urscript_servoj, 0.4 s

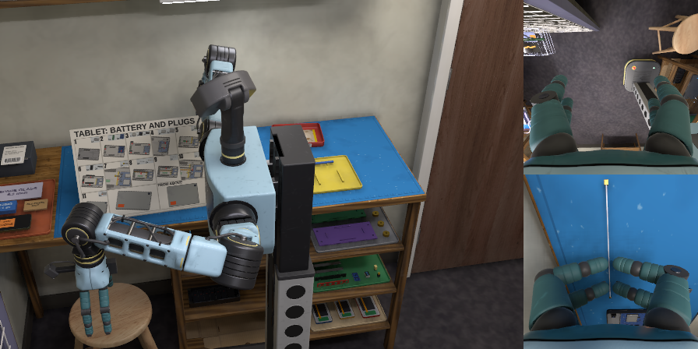R joints 17 124 -97 83 -16 41 8, 55 -696 867, 0 1 -100, -1 100 1, 4, tips 19 -10 109, 19 10 109, -19 10 109, -19 -10 109. L joints -1 120 20 96 123 -103 106, 387 409 1190, 0 0 -100, 0 -100 0, 112, tips 19 66 131, 19 -66 131, -19 -66 131, -19 66 131. Torso joints 690. Base. Camera 207 1409 2227, -13 -80 -59, -99 16 1
servoj([0.2965, 2.1601, -1.6985, 1.4527, -0.2861, 0.7163, 0.1325]) # right
rq_move(245) # right
set_thumb([0.019, -0.010, 0.109]) # right
set_index([0.019, 0.010, 0.109]) # right
set_middle([-0.019, 0.010, 0.109]) # right
set_ring([-0.019, -0.010, 0.109]) # right
servoj([-0.0165, 2.1026, 0.3568, 1.6764, 2.1545, -1.8042, 1.8492]) # left
rq_move(0) # left
set_thumb([0.019, 0.066, 0.131]) # left
set_index([0.019, -0.066, 0.131]) # left
set_middle([-0.019, -0.066, 0.131]) # left
set_ring([-0.019, 0.066, 0.131]) # left
set_torso([0.690])
set_base([0.000, 0.000, 0.0000])

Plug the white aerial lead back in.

servoj([0.3372, 2.1369, -1.7663, 1.4215, -0.2662, 0.7097, 0.0838]) # right
servoj([-0.0159, 2.1027, 0.3567, 1.6776, 2.1538, -1.8038, 1.8499]) # left
set_base([0.000, 0.000, -0.0002])
